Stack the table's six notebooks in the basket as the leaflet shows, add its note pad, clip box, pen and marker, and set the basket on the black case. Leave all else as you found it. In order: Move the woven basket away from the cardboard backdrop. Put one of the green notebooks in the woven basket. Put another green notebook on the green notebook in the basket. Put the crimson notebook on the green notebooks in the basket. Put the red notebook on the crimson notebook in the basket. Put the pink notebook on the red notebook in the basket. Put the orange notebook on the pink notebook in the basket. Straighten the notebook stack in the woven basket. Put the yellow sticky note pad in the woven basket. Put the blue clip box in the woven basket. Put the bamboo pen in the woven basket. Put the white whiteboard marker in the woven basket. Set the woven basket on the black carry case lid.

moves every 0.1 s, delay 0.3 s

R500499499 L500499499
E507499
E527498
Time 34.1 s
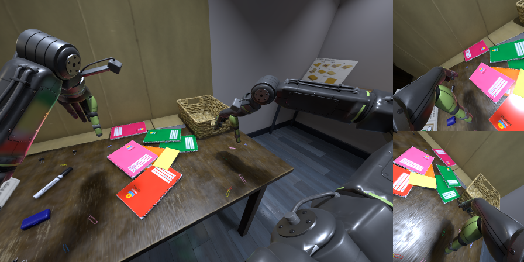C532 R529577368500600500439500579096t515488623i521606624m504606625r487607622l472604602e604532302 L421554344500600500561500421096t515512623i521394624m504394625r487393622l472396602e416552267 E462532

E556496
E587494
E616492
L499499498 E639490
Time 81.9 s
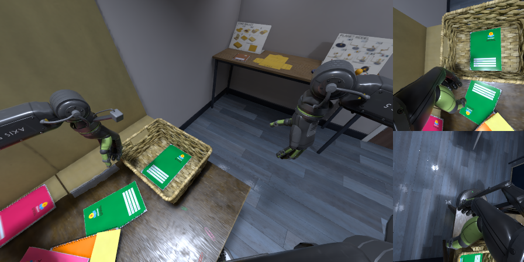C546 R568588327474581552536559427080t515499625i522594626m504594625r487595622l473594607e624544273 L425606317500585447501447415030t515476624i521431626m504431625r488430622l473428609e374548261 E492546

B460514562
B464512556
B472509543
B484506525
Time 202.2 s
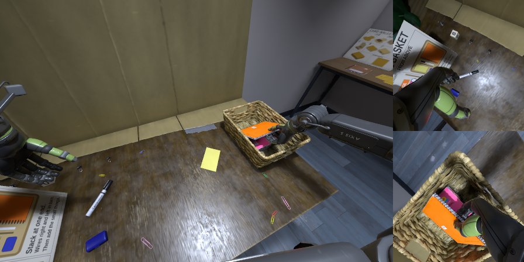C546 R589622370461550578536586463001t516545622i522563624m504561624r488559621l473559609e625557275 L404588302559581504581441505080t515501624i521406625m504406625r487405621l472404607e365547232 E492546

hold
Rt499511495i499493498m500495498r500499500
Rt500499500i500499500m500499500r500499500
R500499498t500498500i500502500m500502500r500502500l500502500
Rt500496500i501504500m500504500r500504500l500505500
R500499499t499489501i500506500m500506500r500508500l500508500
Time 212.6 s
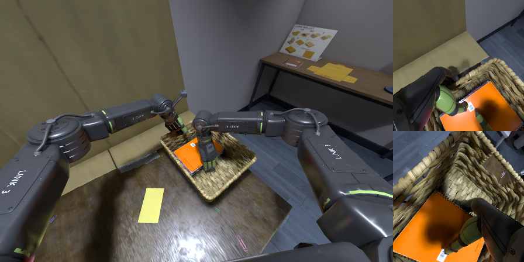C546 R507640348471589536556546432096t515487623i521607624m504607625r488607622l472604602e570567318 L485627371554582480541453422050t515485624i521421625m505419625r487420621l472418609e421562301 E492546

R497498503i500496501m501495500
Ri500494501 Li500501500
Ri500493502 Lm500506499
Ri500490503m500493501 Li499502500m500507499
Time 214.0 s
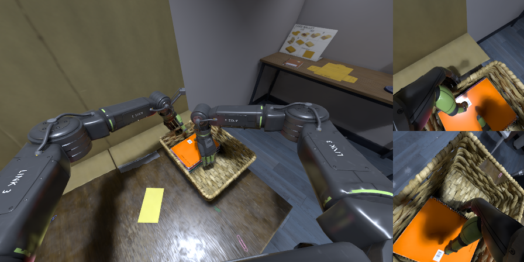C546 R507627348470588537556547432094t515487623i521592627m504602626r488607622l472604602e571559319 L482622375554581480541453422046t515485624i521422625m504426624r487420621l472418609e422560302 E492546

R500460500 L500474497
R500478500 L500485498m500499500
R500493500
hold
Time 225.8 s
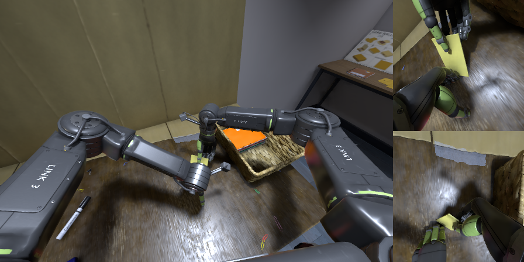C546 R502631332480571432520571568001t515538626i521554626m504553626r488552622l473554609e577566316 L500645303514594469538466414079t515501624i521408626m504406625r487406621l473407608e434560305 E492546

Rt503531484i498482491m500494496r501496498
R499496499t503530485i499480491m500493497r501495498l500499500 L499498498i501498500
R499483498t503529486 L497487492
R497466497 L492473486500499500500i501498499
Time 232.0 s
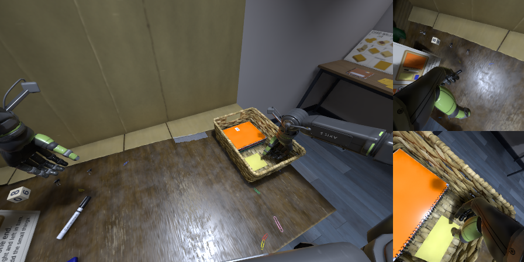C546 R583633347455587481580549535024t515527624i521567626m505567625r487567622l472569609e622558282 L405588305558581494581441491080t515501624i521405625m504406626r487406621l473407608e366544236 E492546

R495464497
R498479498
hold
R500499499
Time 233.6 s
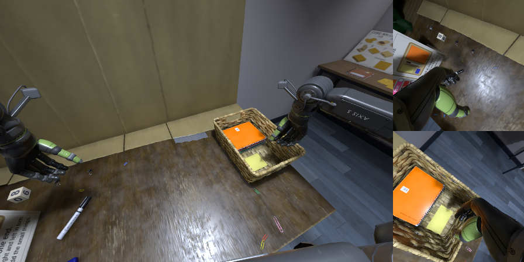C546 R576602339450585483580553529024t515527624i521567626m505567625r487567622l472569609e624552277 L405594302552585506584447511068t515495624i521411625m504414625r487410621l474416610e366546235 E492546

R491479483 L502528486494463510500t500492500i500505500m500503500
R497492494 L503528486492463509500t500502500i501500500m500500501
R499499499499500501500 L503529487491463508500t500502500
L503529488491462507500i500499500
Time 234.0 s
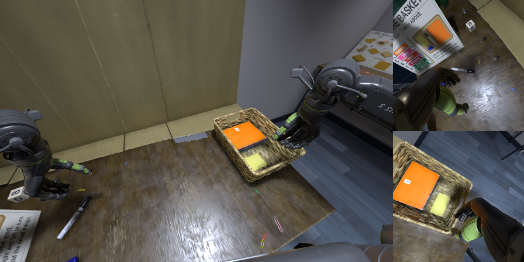C546 R569588328443582488579558519024t515527624i521567626m505567625r487567622l472569609e626550273 L405606297530593523573463557059t515489624i521415625m504415625r487414621l474416611e367546240 E492546

R500499500 L503529487490462505500e505504519
L503528487489463503500e505505516
Re500498501 L502527487489463502500e504509511
L502527487489464501500e501512506
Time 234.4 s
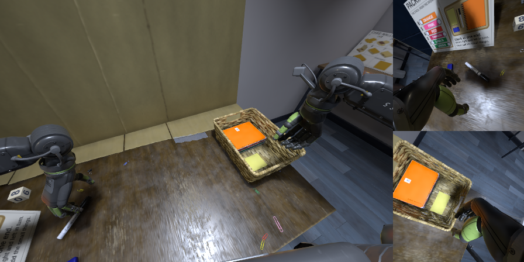C546 R569588327443581487579559519024t515527624i521567626m505567625r487567622l472569609e626549273 L406620290505598518527481595061t515491624i521415625m504415626r487414621l474416611e369546250 E492546

L501524489490467499500e501510502
L500520491492473498500
L500511495496484498500
L500503497499495499500
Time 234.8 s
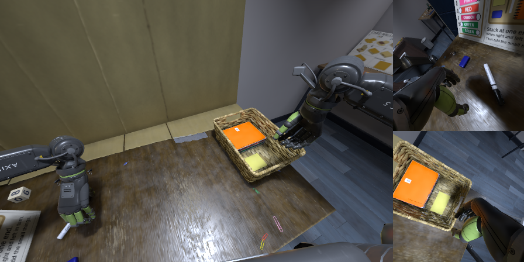C546 R569588327443581487579559519024t515527624i521567626m505567625r487567622l472569609e626549273 L406632285499600502476497597061t515491624i521415625m504415626r487414621l474416611e370551253 E492546

hold
hold
B500500501
B497500510
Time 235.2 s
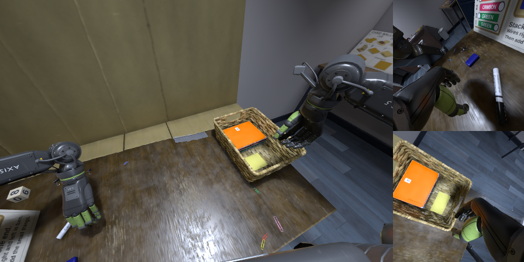C546 R569587327443581487579559519024t515527624i521567626m505567625r487567622l472569609e626549273 L407634284500600500468500595061t515491624i521415625m504415626r487414621l474416611e369552252 E492546

B492499527
B486497545
L500498497 B483496556
B481496561
B482496558
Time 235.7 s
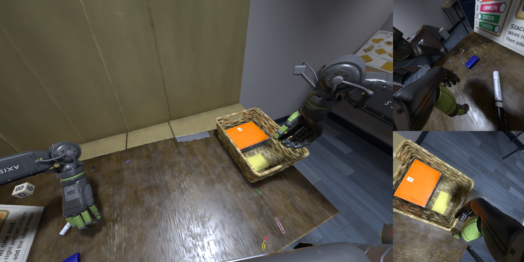C546 R569588327443581487579559519024t515527624i521567626m505567625r487567622l472569609e627549272 L407634283500600500468500595061t515491624i521415625m504415626r487414621l474416611e369552251 E492546

B485497548
B490498532
B496499515
hold
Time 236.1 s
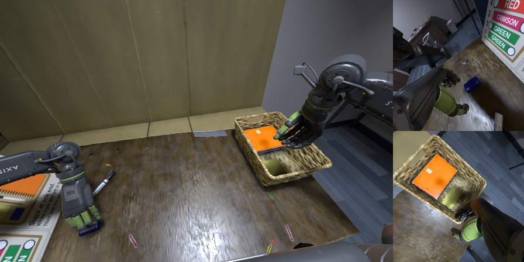C546 R569587328443581487579559519024t515527624i521567626m505567625r487567622l472569609e626549275 L407633284500600500468500595061t515491624i521415625m504415626r487414621l474416611e369552250 E492546

hold
hold
hold
hold
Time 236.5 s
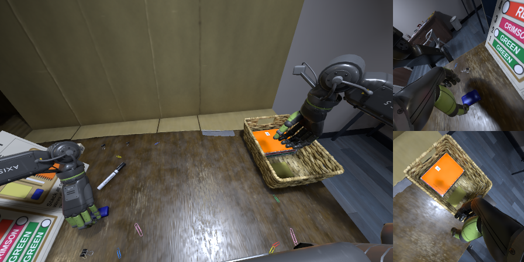C546 R569587327443581487579559519024t515527624i521567626m505567625r487567622l472569609e626549273 L407634284500600500468500595061t515491624i521415625m504415626r487414621l474416611e369552252 E492546

hold
hold
hold
L499510500500501500500
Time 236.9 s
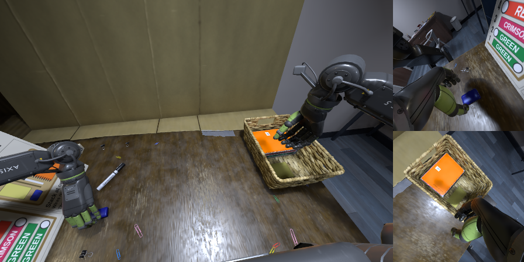C546 R569587327443581487579559519024t515527624i521567626m505567625r487567622l472569609e626549273 L407633284500600500468500595061t515491624i521415625m504415626r487414621l474416611e369552252 E492546

L499521501500502500500
L498527501500503500500
L498527501
L499522500500501500500
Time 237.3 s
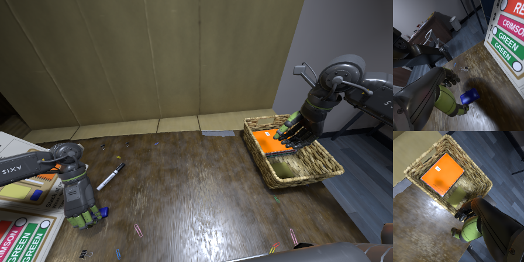C546 R569587327443581487579559519024t515527624i521567626m505567625r487567622l472569609e626549273 L406639284500600500470500595061t515491624i521415625m504415626r487414621l474416611e370554254 E492546

L500515500
L499508499
hold
hold
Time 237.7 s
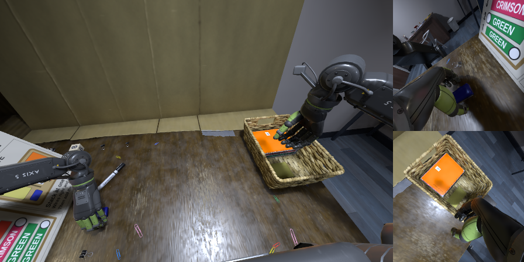C546 R569587327443581487579559519024t515527624i521567626m505567625r487567622l472569609e626549273 L406648285500600500471500596061t515491624i521415625m504415626r487414621l474416611e372557258 E492546

hold
Lt500494500i500505500m500505499r500505500l499498499
Ll499498499
Li500505500m500505500r500505500l499498499
Lt500496500i500505500m500505500r500505500l499497498
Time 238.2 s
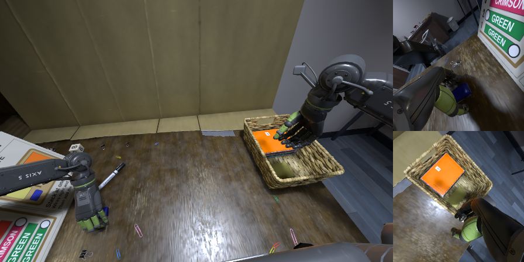C546 R569587327443581487579559519024t515527624i521567626m505567625r487567622l472569609e626549273 L406649285500600500471500596061t515491624i521415625m504415626r487415621l474416611e372558258 E492546

Lt500496500i500505500m500505500r500505500l499496498
Lt500496500i500505500m500505500r500505500l499496498
Lt500496500i500504500m500505500r500505500l499492498
Lt500496500i500504500m500505500r500505500
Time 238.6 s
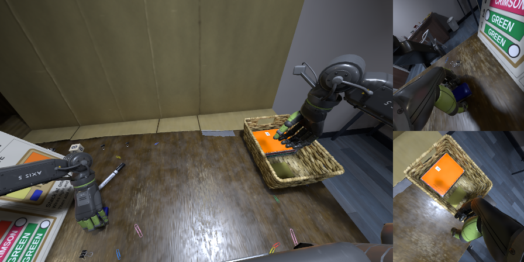C546 R569587327443581487579559519024t515527624i521567626m505567625r487567622l472569609e626549273 L406649285500600500471500596047t515484624i521422625m504422625r487422622l474418611e372558258 E492546

Lt500496500i500504500m500505500r500505500
Lt500496500i500504500m500505500r500505500
Lt499500500i500504500m500502500r500505500
Lt500501500i500504500m500499500r500505500
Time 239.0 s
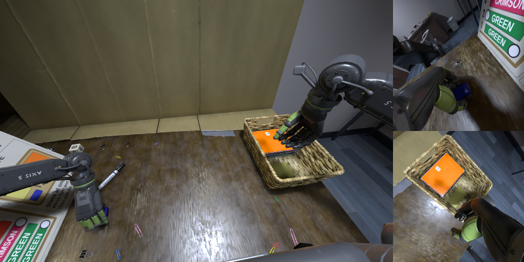C546 R569587327443581487579559519024t515527624i521567626m505567625r487567622l472569609e626549273 L406649285500600500471500596037t515480624i521428625m504428625r487428622l473411609e372558258 E492546

Lt500498500i501500500m500501500
Lt501489498i500502499m500503499
Lt501483497i500505499m500505499
Lt501482496i499508498m500505498r500503499
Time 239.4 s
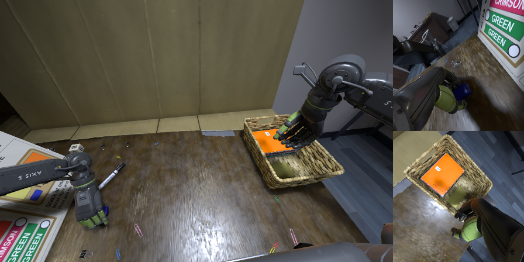C546 R569587327443581487579559519024t515527624i521567626m505567625r487567622l472569609e626549273 L406649285500600500471500596035t515480624i521432625m504430625r488434622l473410609e372558258 E492546

Lm500506498
L500497500i500509498m500507498
L500484500
L502469501500501500500t500484496
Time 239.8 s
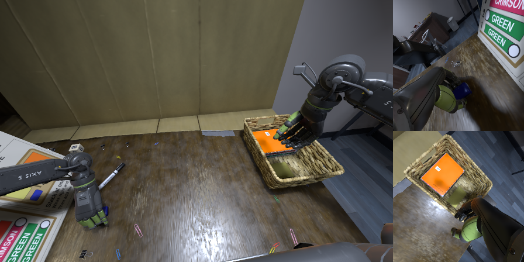C546 R569587327443581487579559519024t515527624i521567626m505567625r487567622l472569609e626549273 L406649285500600500471500596031t516477624i521431625m504430625r487434622l473410609e372558258 E492546

L509456508500508500500
L519451517500517500500e509480519
L530461530500528501500e522481543
L538476540500537501500e536487559
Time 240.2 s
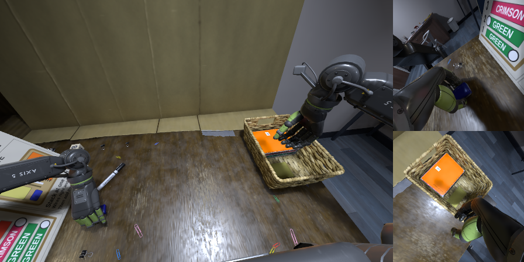C546 R569587327443581487579559519024t515527624i521567626m505567625r487567622l472569609e626549273 L407637286500600500476500597031t516477624i521431625m504431625r487434621l473410609e371554257 E492546

L542486545500540500500e546492562
L542488546500541500500
L542487545500541500500
L542487543500540500500e553490540
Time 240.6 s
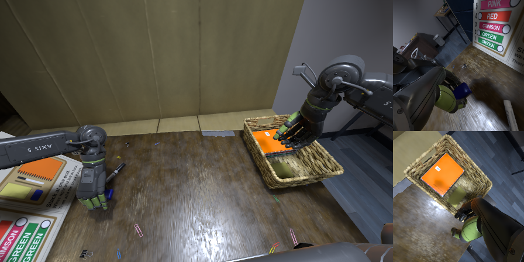C546 R569587327443581487579559519024t515527624i521567626m505567625r487567622l472569609e626550273 L419625300500600500518500598031t516477624i521431625m504431625r487434621l473410609e384547278 E492546

L543486544501540500500e556481533
L542486545501541500500e555481526
L541487545501541500500e549489519
L539488546501541499500e543492513
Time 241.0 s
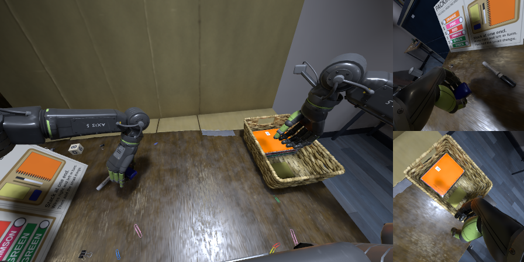C546 R569588327443581487579559519024t515527624i521567626m505567625r487567622l472569609e626549272 L440620322500600499576501565031t516477624i521431625m504431625r487434621l473410609e407543296 E492546

L539489546501541499500t499484496
L539488545501540500500
L541486546501540499500e531500505
L540488546501540499500
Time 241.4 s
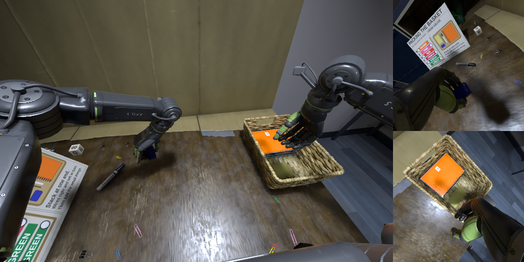C546 R569587327443581487579559519024t515527624i521567626m505567625r487567622l472569609e626549273 L455615339500600499598500518031t516477624i521431625m504431625r487434621l473410609e427538302 E492546

L536490540501537499500e520506503
L529491532502530499500e511512503
L516494518502518499500e503511502
L504498506
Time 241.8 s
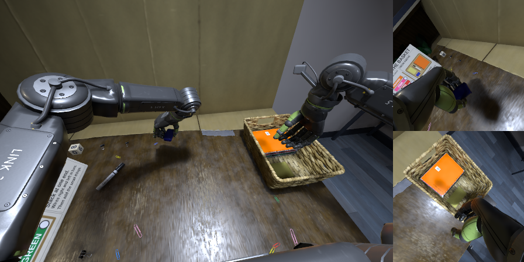C546 R569587327443581487579559519024t515527624i521567626m505567625r487567622l472569609e625549273 L473610359500600499591500460031t516477624i521431625m504431625r487434621l473410609e439539304 E492546

hold
hold
hold
hold
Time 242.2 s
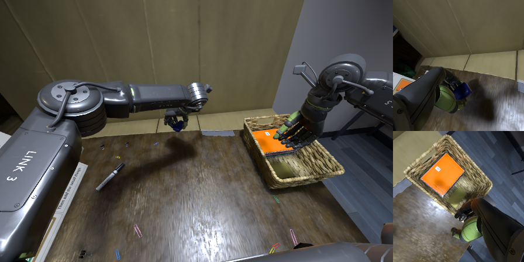C546 R569587327443581487579559519024t515527624i521567626m505567625r487567622l472569609e626549273 L479609365500600500580500440031t516477624i521431625m504431625r487434621l473410609e440542305 E492546

hold
L498499499
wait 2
Lt498484496i499509498
hold
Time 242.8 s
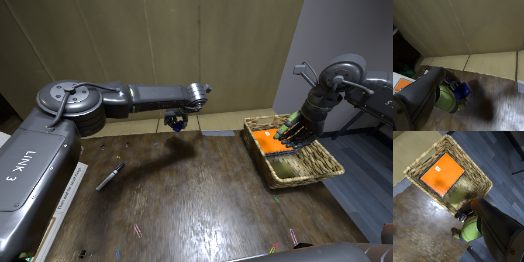C546 R569587327443581487579559519024t515527624i521567626m505567625r487567622l472569609e626549273 L479609366500600500580500441031t516477624i521431625m504431625r487434621l473410609e439542305 E492546

B500499497
B500497490
B500493478
B501489466
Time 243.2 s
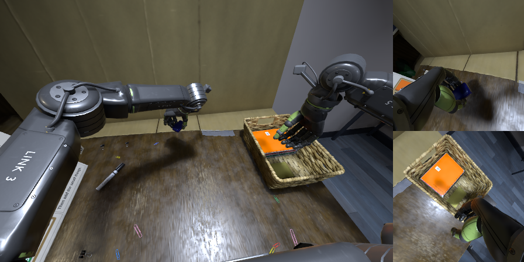C546 R569587327443581487579559519024t515527624i521567626m505567625r487567622l472569609e626549273 L479609366500600500581500441031t515477624i520432625m504431625r487434621l473410609e439542305 E492546

B501486456
B500483446
B500480438
B500478431
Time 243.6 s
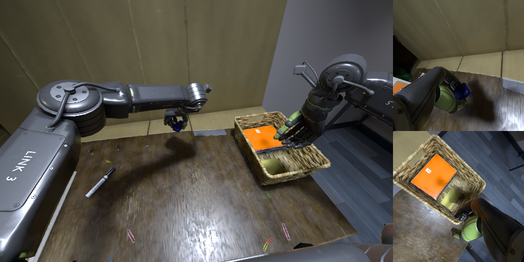C546 R569587327443581487579559519024t515527624i521567626m505567625r487567622l472569609e624549275 L479609366500600500581500441031t515477624i520432625m504431625r487434621l473410609e437542303 E492546

B500476426
B500475422
B500475421
B500475421
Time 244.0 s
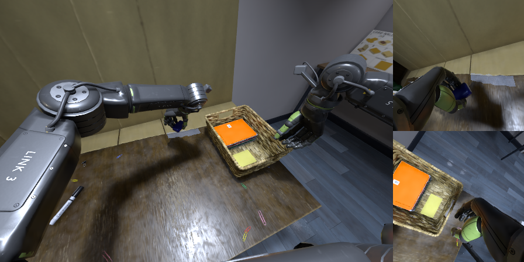C546 R569587327443581487579559519024t515527624i521567626m505567625r487567622l472569609e623549275 L479609365500600500581500441031t515477624i520432625m504431625r487434621l473410609e436542303 E492546

B500475423
B499476427
B499479433
B500481440
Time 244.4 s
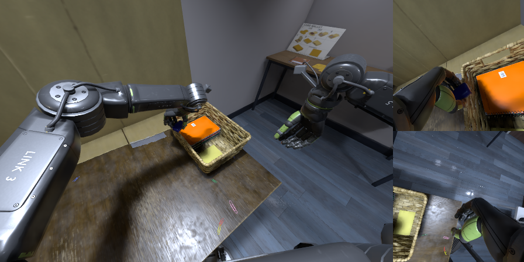C546 R569587327443581487579559519024t515527624i521567626m505567625r487567622l472569609e623549275 L479609365500600500581500441031t515477624i520432625m504431625r487434621l473410609e436542303 E492546

B501484449
B501487458
B500490469
B500493481
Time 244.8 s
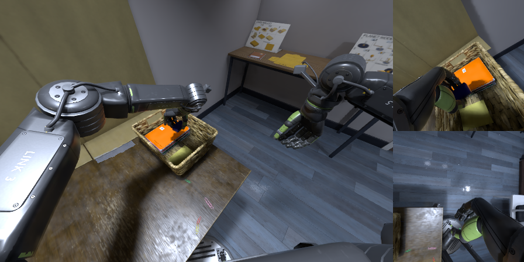C546 R568587327443581487579559519024t515527624i521567626m505567625r487567622l472569609e623549275 L478609366500600500581500441031t515477624i520432625m504431625r487434621l473410609e437542304 E492546

B500497492
hold
Lt500484496i500508498
hold
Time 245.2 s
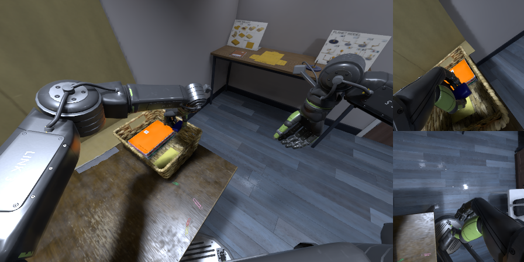C546 R568587327443581487579559519024t515527624i521567626m505567625r487567622l472569609e625549273 L478609366500600500581500441031t515477624i520432625m504431625r487434621l473410609e438542305 E492546

hold
hold
L501516497e501517502
L501534496500501500500e501531503
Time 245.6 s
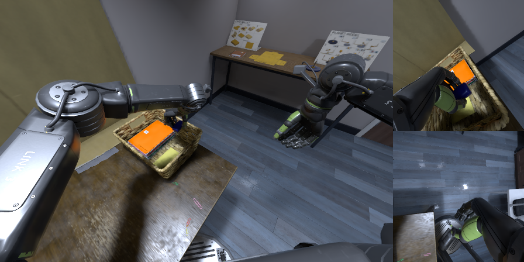C546 R569587327443581487579559519024t515527624i521567626m505567625r487567622l472569609e626549273 L479609366500600500581500441031t515477624i520432625m504431625r487434621l473410609e439542305 E492546

Re500499500 L500546496e501541502
L500548497500501500500e502544499
L500552497e504550496
L501550498e507550493
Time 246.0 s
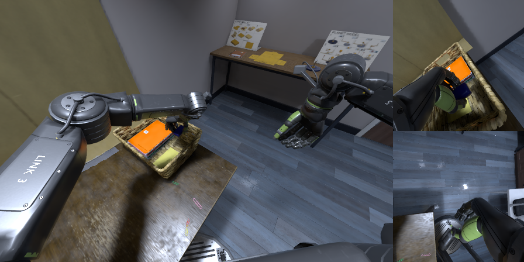C546 R569587327443581487579559519024t515527624i521567626m505567625r487567622l472569609e625549273 L479621365500600500580500440031t515477624i521432625m504431625r487434621l473410609e439552306 E492546

L500542498e507542492
L499529499e506529493
L499515500e504515496
Le502505498
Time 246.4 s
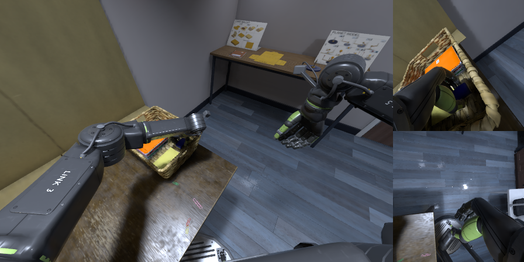C546 R569587327443581487579559519024t515527624i521567626m505567625r487567622l472569609e626549272 L480643364500600499580500440031t515477624i521432625m504431625r487434621l473410609e441572303 E492546

L499499499
Lt501484496
Lt501488498i500506499m501504499r500502500
L499499500t500496500i500502500m500501500r500501500
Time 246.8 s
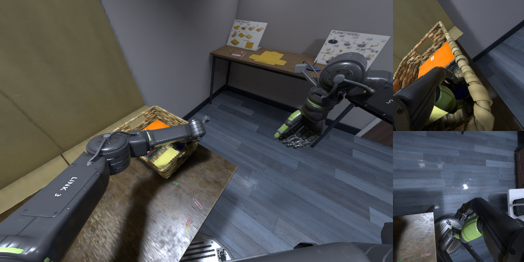C546 R569587327443581487579559519024t515527624i521567626m505567625r487567622l472569609e625549273 L480646364500600500580500440031t515477624i521432625m504431625r487434621l473410609e442576302 E492546

L499496501t500501500i500499500m500499500r500499500l500499500e501502499
L499487502t500503500i500497500m500497500r500497500l500497499e498498500
L497475502t500504500i500495500m500495500r500495500l500496499e495490502
L497461502t500507500i500492500m500492500r500493500
L497452501t500504500r500490500l500499500
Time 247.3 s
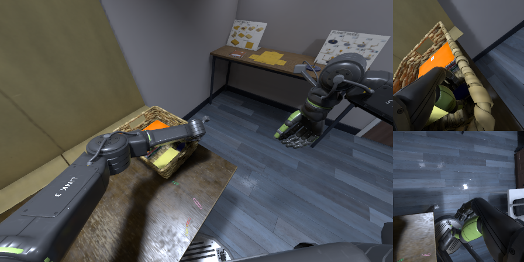C546 R569587327443581487579559519024t515527624i521567626m505567625r487567622l472569609e625549273 L480645365500600500580500440034t515479625i521431625m504430626r487434622l472410609e442576302 E492546

L497445501l500502501
L496443501m500499500l500505501
L497450501l500506501
L498460501l500506500
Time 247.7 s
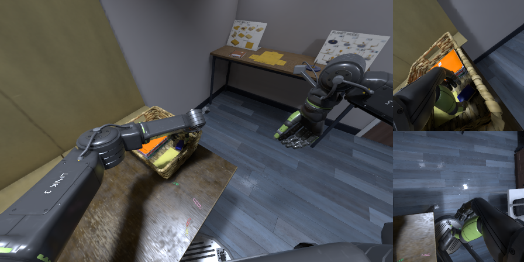C546 R569587327443581487579559519024t515527624i521567626m505567625r487567622l472569609e626549273 L479628366500600500580500440047t515485624i521423625m504422626r487424622l472408608e438566304 E492546

L498476501l499504500
Ll500504500
Ll500504500
hold
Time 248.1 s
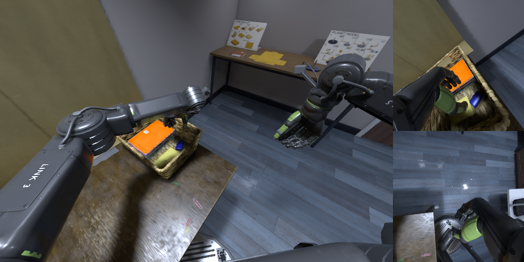C546 R569587327443581487579559519024t515527624i521567626m505567625r487567622l472569609e626549273 L478609367500600500580500440048t515485624i521422625m504422626r487422622l472415609e436557305 E492546

L497498497500499499500t500495500i500505500m500505500r500505500l500505500
L487492489500492498500l500505500
L474485481499484497500i500505500m500506500r500505500l500505500e480487498
Re499499500 L461477472498476496500t500496500i500505500m500505500r500505500l500505500e469473495
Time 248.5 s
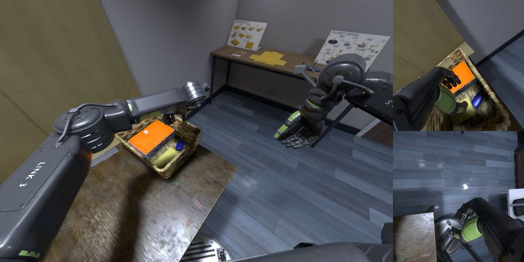C546 R569587327443581487579559519024t515527624i521567626m505567625r487567622l472569609e625549272 L477608366501600500581499441043t515482624i521425625m504424626r487424622l472422609e436557305 E492546

L451472465497470495500t500496500e462462490
L445470460498466494500t501500500i501500500m500501500e455457483
L444469458498465493500t501494499i500503500m500503499e454455476
L444469458499465493500t500499500i500499500m500501500e456454470
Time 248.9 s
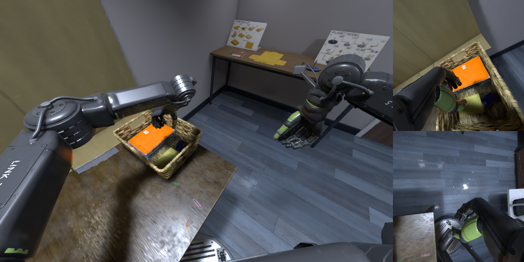C546 R569587327443581487579559519024t515527624i521567626m505567625r487567622l472569609e626549272 L463600356506600499595494469033t515478624i521430625m504430626r487429622l472427609e422547302 E492546

R499499499 L446470459499465493500t500494499i500503499m500502499e460455464
L447469459500465493500t499501500i500499500m500499500e462455457
L446470459501465493500e464461451
L445470458502465494500i500499501e461475447
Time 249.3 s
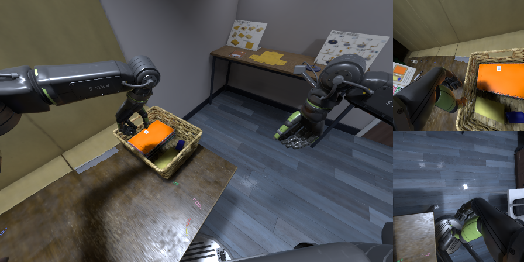C546 R569587327443581487579559519024t515527624i521567626m505567625r487567622l472569609e626549272 L438586337517598506595482525027t515474624i521432625m504432625r487430622l472428609e403528290 E492546

L446471457503466494500e460492447
L450474461503469495500
L458479467503474496500
L475487480501484498500
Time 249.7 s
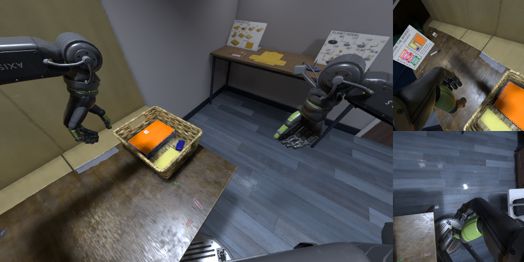C546 R569587327443581487579559519024t515527624i521567626m505567625r487567622l472569609e626549273 L418575322520596518574473562030t515476624i521430626m504431625r487430622l472428609e386517268 E492546

L491495492500494500500
hold
hold
hold
